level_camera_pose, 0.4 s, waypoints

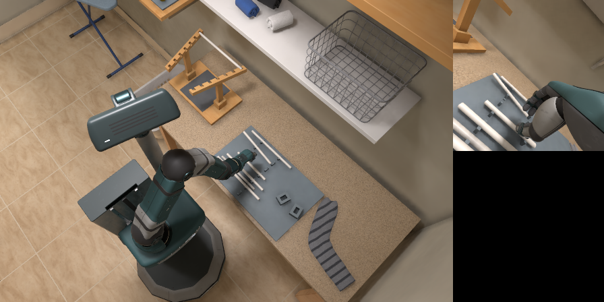R 54 1417 584, 14 98 13, 73 -19 66, 26, tips 15 27 124, 21 67 125, 4 67 125. Base. Camera 1531, -2 91 41, 100 3 0
R513854396514598513573481566026t500500500i500500500m500500500 B500500500

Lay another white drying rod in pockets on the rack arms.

R503871385514598513573481565026
